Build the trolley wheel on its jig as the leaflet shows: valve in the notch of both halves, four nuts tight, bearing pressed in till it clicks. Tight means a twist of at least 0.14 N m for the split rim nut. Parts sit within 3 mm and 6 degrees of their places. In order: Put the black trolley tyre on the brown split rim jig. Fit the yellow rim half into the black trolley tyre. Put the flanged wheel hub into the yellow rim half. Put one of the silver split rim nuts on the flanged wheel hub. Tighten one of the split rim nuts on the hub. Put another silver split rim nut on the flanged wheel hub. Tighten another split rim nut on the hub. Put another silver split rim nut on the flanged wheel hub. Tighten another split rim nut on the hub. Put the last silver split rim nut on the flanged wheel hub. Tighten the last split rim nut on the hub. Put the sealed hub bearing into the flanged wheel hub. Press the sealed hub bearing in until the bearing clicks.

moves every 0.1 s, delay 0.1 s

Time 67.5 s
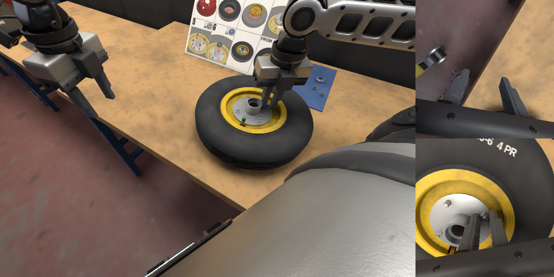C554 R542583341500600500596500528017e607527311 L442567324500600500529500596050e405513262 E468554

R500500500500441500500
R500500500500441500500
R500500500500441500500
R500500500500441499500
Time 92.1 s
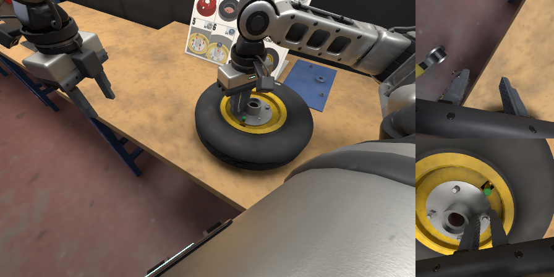C554 R521583336500600500417500444017e590542326 L442567324500600500529500596050e405513262 E468554

R500501500500465501500
R500501500500487501500
hold
hold
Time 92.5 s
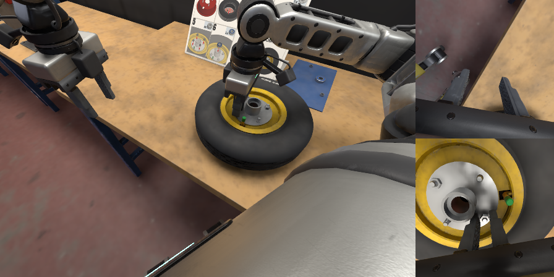C554 R521584336500600500457500410017e591541326 L442567324500600500529500596050e405513262 E468554

R500500500500525500483
R500500500500549500500
R500500500500558500500
R500500500500558500500
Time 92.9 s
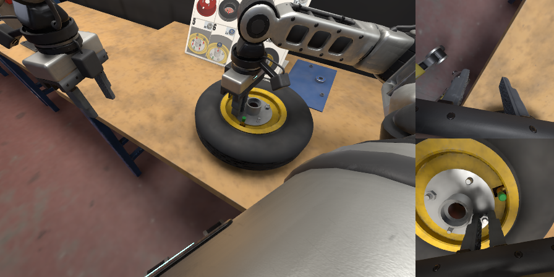C554 R521584336500600500429500430012e591542326 L442567324500600500529500596050e405513262 E468554

R500500500500559500500
R500500501500559500500
R501500501500559500500
R501500501500559500500
